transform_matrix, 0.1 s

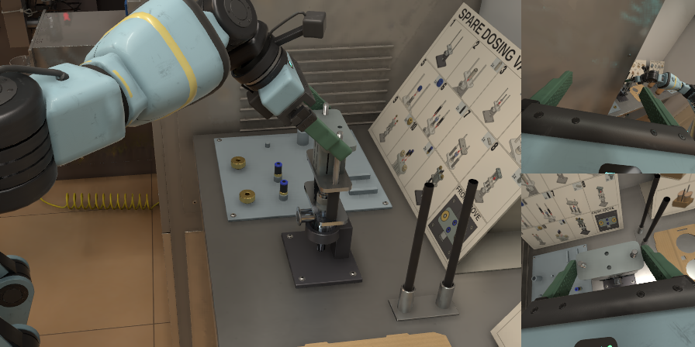R 560 -419 225, 68 -15 -72, -22 -98 0, 102. L 332 211 547, 70 -70 -14, -70 -71 7, 110. Base. Camera 210 -1063 646, 30 77 -56, 93 -35 2
right matrix: 0.700 -0.219 0.680 0.560 -0.155 -0.976 -0.154 -0.419 0.697 0.003 -0.717 0.225; gripper: 0.102
left matrix: 0.145 -0.697 0.703 0.332 -0.050 -0.714 -0.698 0.211 0.988 0.066 -0.138 0.547; gripper: 0.110
base: 0.000 0.000 0.000

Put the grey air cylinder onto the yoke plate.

right matrix: 0.703 -0.219 0.676 0.560 -0.151 -0.976 -0.158 -0.419 0.695 0.009 -0.719 0.225; gripper: 0.110
